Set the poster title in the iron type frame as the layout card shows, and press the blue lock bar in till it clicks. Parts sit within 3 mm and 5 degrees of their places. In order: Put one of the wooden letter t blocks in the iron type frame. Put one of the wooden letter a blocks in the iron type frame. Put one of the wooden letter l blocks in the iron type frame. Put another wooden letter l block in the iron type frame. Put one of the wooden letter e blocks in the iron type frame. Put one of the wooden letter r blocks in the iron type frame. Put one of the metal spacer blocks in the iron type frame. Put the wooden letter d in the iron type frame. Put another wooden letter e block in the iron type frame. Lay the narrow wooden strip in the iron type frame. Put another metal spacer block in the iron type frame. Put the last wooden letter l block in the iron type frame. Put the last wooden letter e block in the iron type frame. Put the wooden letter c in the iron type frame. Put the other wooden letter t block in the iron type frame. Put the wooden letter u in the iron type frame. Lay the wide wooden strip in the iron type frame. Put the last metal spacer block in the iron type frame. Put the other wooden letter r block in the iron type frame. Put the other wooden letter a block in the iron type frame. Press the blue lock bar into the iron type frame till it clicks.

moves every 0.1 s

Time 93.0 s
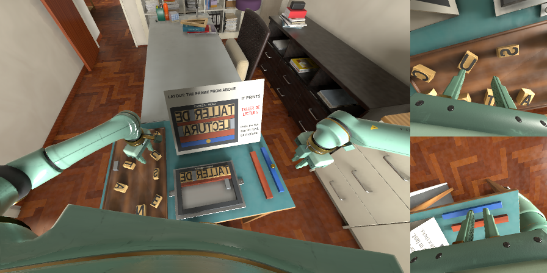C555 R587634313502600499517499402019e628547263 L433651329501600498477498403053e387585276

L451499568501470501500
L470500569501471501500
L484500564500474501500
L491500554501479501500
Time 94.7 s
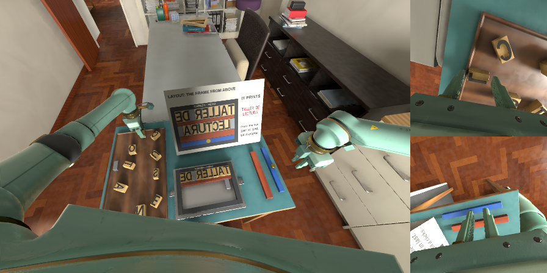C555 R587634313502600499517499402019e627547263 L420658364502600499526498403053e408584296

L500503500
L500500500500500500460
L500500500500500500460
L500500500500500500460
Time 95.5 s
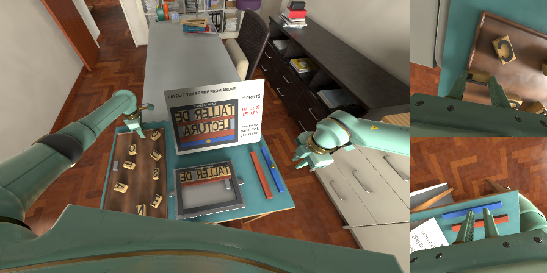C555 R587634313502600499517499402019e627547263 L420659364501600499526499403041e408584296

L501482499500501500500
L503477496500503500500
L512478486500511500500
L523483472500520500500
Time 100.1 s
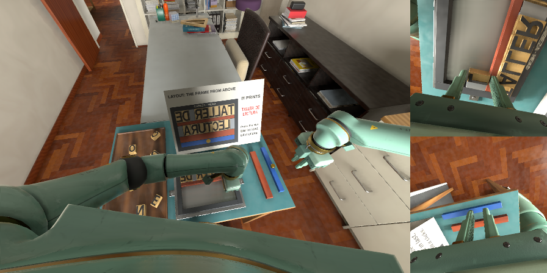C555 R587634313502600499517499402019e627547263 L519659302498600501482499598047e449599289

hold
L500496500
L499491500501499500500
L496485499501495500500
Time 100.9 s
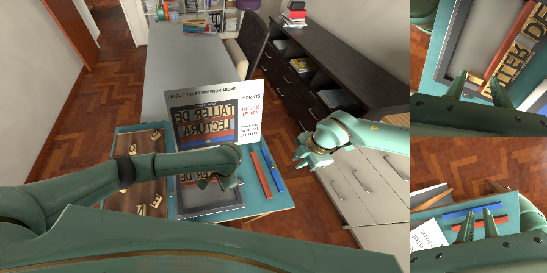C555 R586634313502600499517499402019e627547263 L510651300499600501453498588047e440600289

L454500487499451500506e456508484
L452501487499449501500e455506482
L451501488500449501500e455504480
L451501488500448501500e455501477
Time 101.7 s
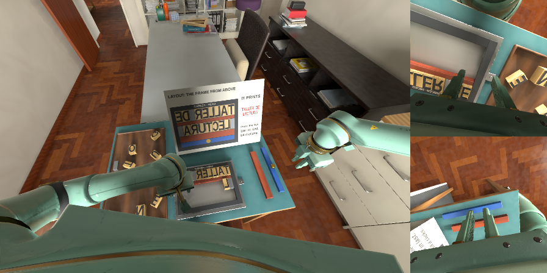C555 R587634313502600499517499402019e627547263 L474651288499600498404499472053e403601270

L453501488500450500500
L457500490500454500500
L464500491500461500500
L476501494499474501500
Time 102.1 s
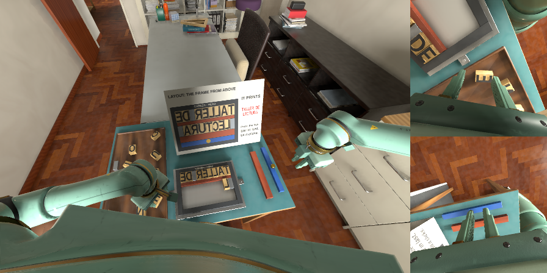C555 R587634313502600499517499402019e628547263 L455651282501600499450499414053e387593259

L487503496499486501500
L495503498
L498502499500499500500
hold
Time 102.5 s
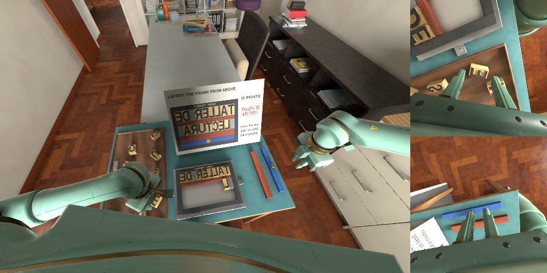C555 R587634313502600499517499402019e627547263 L451652281501600498461498408053e384591257

hold
hold
L501503500
L501507499
L500513499
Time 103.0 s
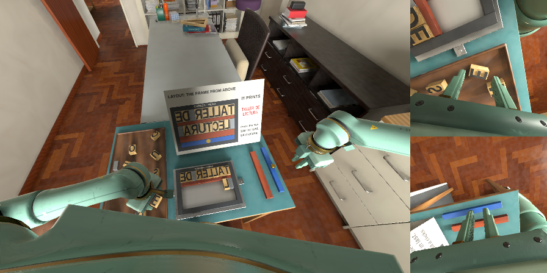C555 R587634313502600499517499402019e627547263 L452654281501600498461498408053e384591257

L499517499
L499514500
L500508500
L501504500
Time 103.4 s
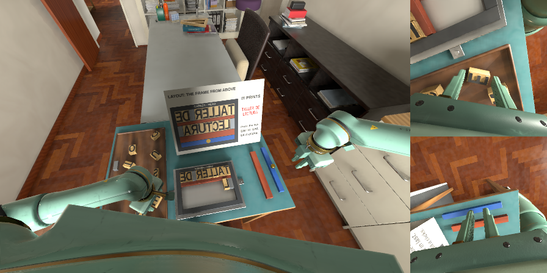C555 R587634313502600499517499402019e627547263 L451659281501600498461498408053e385593256

L500501500500500500460
L500500500500500500460
L500499500501500500460
L500499500501500500490
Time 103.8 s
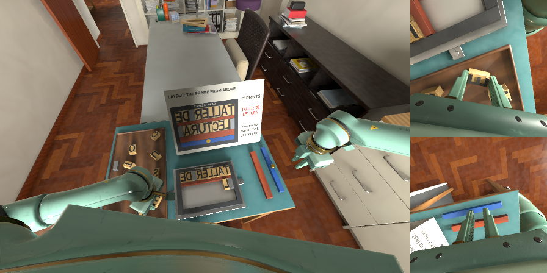C555 R587634313502600499517499402019e627547263 L452660281501600498461499408041e386593256

L500499500500500500490
L500495500500500500490
L500490500
L500482500
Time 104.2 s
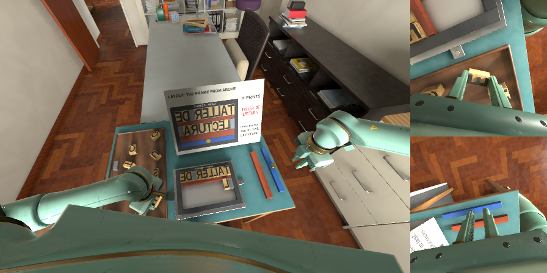C555 R587634313502600499517499402019e627547263 L452658281501600499461499408041e385592256

L502476501500503500500e499498504
L509478502500511500500
L518484503499520500500
L529492506499533501500
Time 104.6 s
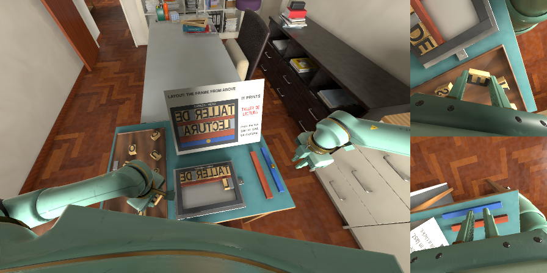C555 R587634313502600499517499402019e628547263 L455649282501600498447499415041e387593260

L538497508500543500500
L542500510500549500500
L543499510500550500500e539514526
L543499509500550499500e540512525
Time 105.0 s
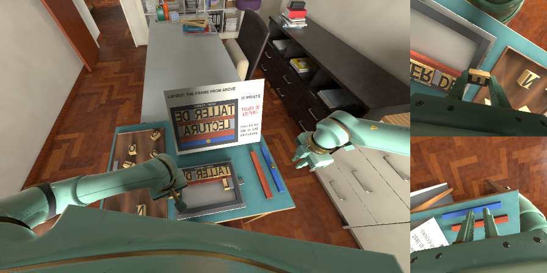C555 R587634313502600499517499402019e627547263 L470649286498600498406498466041e402600271

L544499509500551499500e540508524
L543499510500551499500e540505524
L543499510500551499500e540501522
L542500509500550499500e540500520
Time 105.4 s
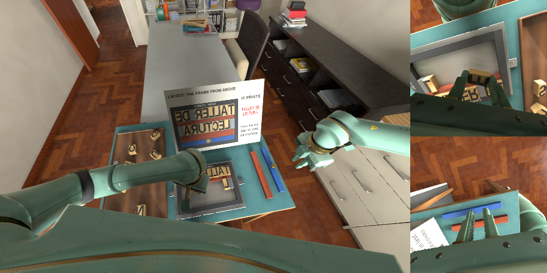C555 R587634313502600499517499402019e627547263 L488649292498600499408498539041e419602281

L542500509500550499500e540498517
L542500509500550499500e540496515
L540500509500547499500e538495513
L532503507500538499500e530496508
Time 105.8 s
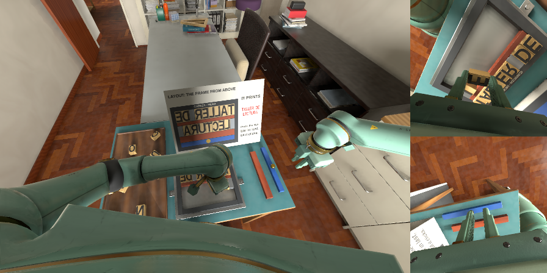C555 R586634313502600499517499402019e627547263 L506649297497600500456499590041e436601288

L523505505500528499500e521498503
L512507503501516499500
L504507501
L501505500500501499500
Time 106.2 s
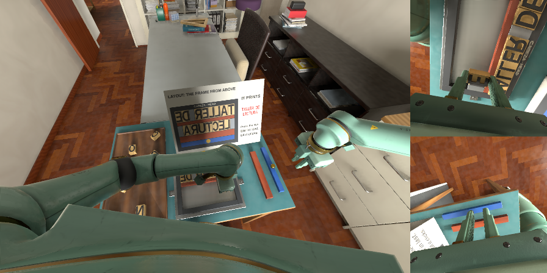C555 R587634313502600499517499402019e627547263 L512652299498600501481498598041e442600289

L500501500
hold
hold
L499502499
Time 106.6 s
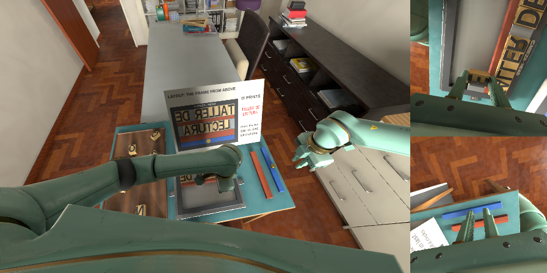C555 R586634313502600499517499402019e627547263 L513652299499600501482499598041e442600289

L498506500
L498511500
L499514500
L501512501
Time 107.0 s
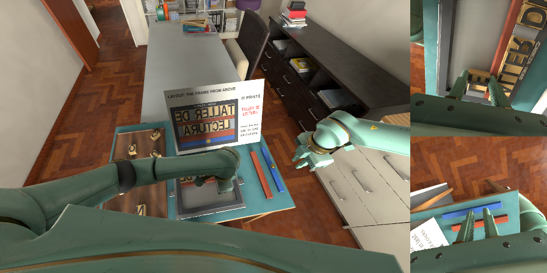C555 R587634313502600499517499402019e627547263 L512657299498600501481499598041e442601287

L502508502
L502504503
L502501502
hold
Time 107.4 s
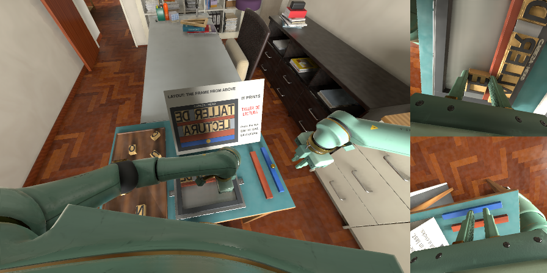C555 R587634313502600499517499402019e627547263 L513659301499600501481499598041e443601287

hold
L500500500
hold
L500500500500500500514
L500499500500500500506
hold
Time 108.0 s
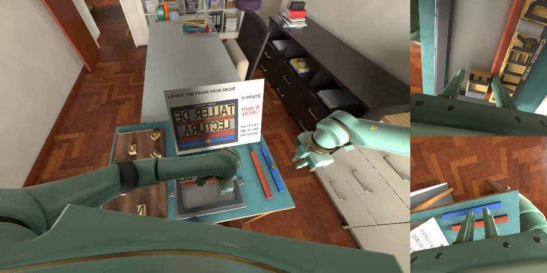C555 R587634313502600499517499402019e627547263 L513659301499600501481499598047e443601287

L499496502
L498491500
L494484499500496500500
L486481497500490500500
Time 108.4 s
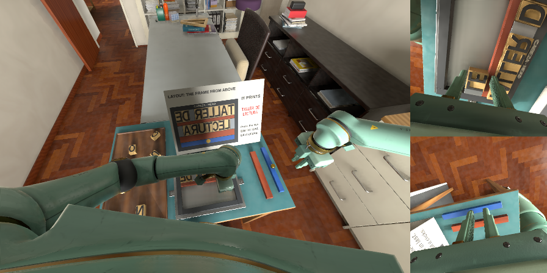C555 R586634313502600499517499402019e627547263 L512655301499600501480499598047e441601288

L468485495500478500500
L449492495500466501500e452503490
L433497502500456501500e438500484
L424500514500451500506e431493482
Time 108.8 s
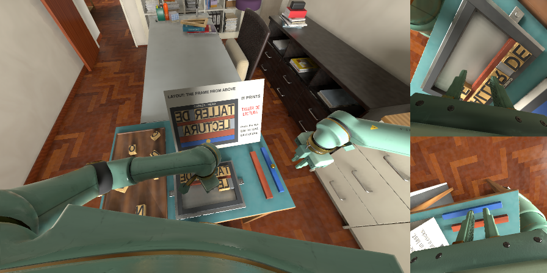C555 R587634313502600499517499402019e627547263 L493651299499600501440499580047e423601285

L417501533499450500500e431483485
L414501549499449501500e438476488
L415500558500449501500e450473491
L420500561500449501500e463475495
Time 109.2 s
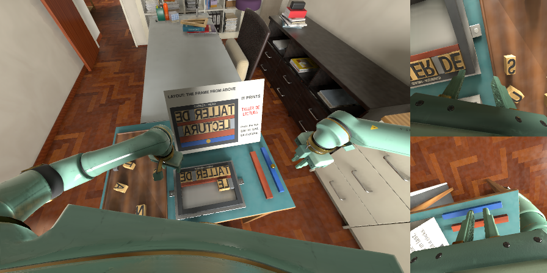C555 R587634313502600499517499402019e627547263 L458651315499600499402499519053e398592279

L436499565500449501500e484483506
L453498568500450501500
L470498570501451501500
L483498568501453501500
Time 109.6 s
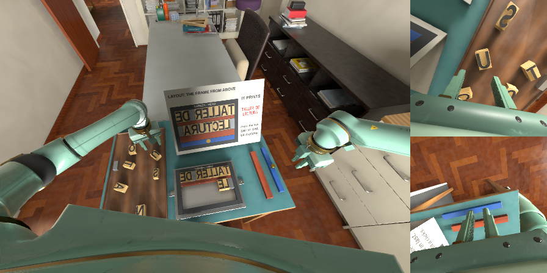C555 R587634312502600499517499402019e627547263 L437650342500600497415498448053e397587285

L491500554501463500500
L495502539501474500500
L498503521501486501500
L501503508
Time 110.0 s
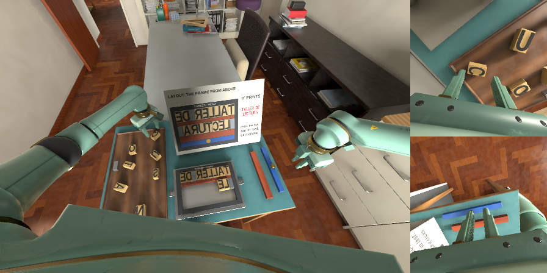C555 R587634312502600499517499402019e627547263 L435651359501600497443498418053e407585295

L501502501501499501500
hold
hold
hold
hold
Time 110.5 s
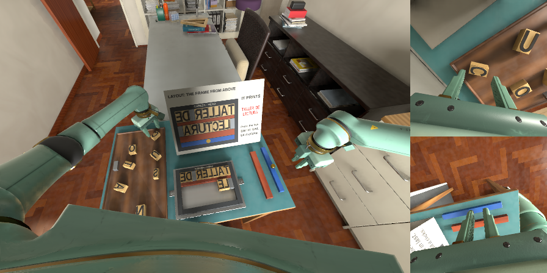C555 R587634313502600499517499402019e627547263 L435652360500600498444498417053e408586295

L501503499
L501507499
L501513499
L501517500
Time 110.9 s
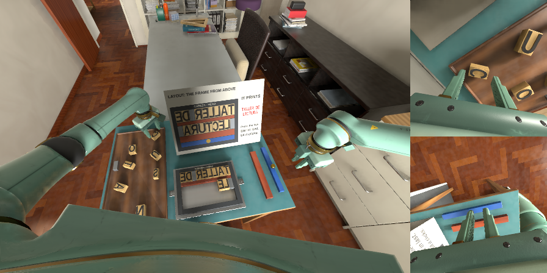C555 R587634313502600499517499402019e627547263 L435655359500600498444498417053e409586295

L501515500
L500509500
hold
L500501499501500500460
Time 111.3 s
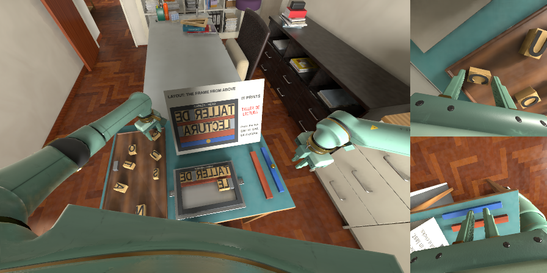C555 R587634313502600499517499402019e627547263 L435659359500600498444498417053e411587295

L500500500501500500460
L500500500500500500460
hold
L500499499
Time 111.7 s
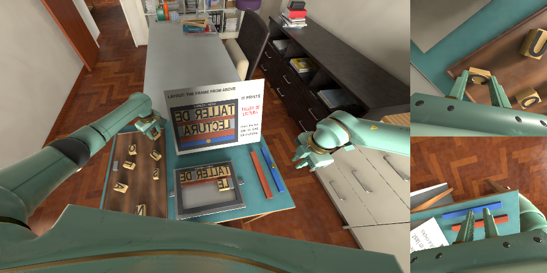C555 R587634313502600499517499402019e627547263 L435660359500600498444499417041e411588295

L500495499
L500490500
L500482499
L500476496500499500500
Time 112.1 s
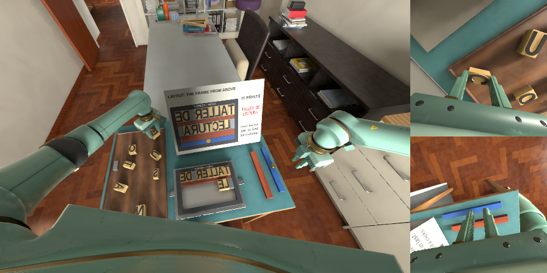C555 R587634313502600499517499402019e627547263 L435656359500600498444499417041e409587295

L502477487500496500500
L504484476499493500500
L506492461499489500500
L509497451499485500500
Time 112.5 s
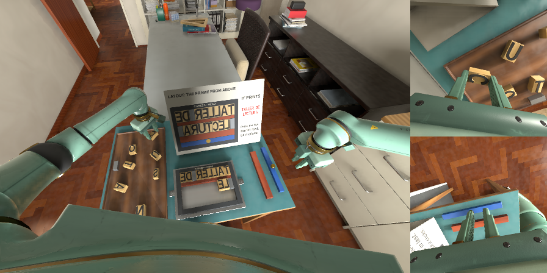C555 R587634313502600499517499402019e627547263 L437648350500600499452499412041e401587289

L518501444499483500500
L529502443499483499500
L549501446499483499500e507516487
L566501449499482500500e526522497
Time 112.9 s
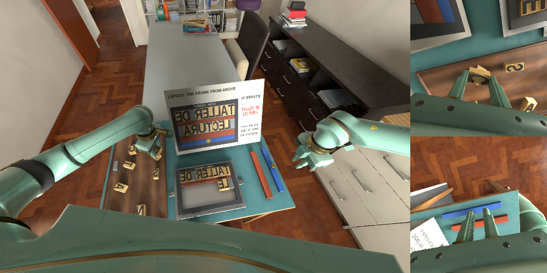C555 R587634313502600499517499402019e628547263 L450649328501600499474500403041e396590281

L580501451499482500500e543526504
L585500453499482500500e555526506
L585499454499482500500e562524505
L582500455500483500500e565521501
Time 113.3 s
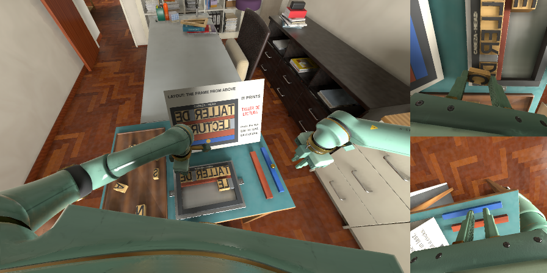C555 R587634313502600499517499402019e627547263 L484649308501600499500499400041e417601282

L571502461500485499500e560516496
L557503469500488499500e550511492
L535506481500493499500
L515508491500497499500
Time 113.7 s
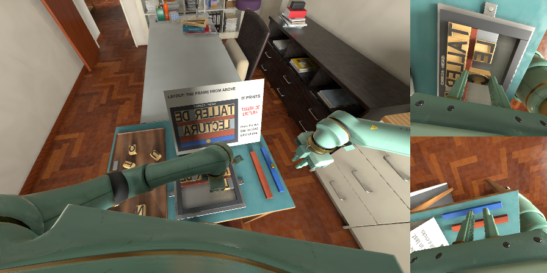C555 R586634313502600499517499402019e627547263 L508651296501600499517499401041e438606280

L504506497
L500502499
L499500500500499500500
hold
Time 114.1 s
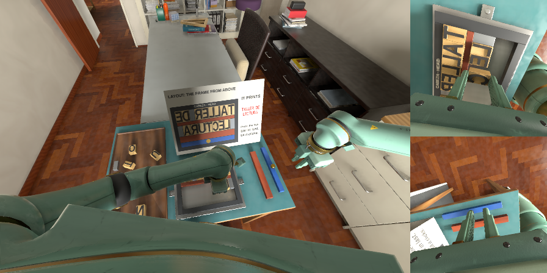C555 R586634313502600499517499402019e627547263 L510652295502600499518499402041e439606279

hold
L500502500
L500505500
L500510500
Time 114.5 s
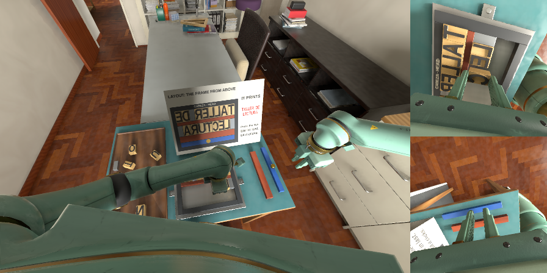C555 R587634313502600499517499402019e627547263 L510653295501600499519499402041e439606279

L500514500
L501512501
L501508502
L502504503
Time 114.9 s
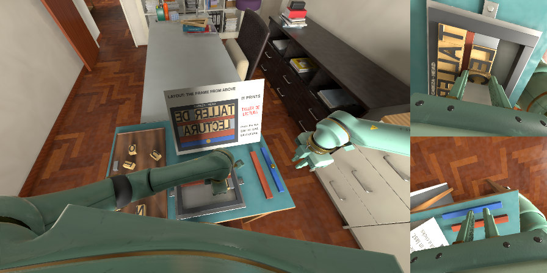C555 R587634313502600499517499402019e627547263 L510658296501600499519499402041e439607278

L502501503
hold
hold
hold
L500500500500500500514
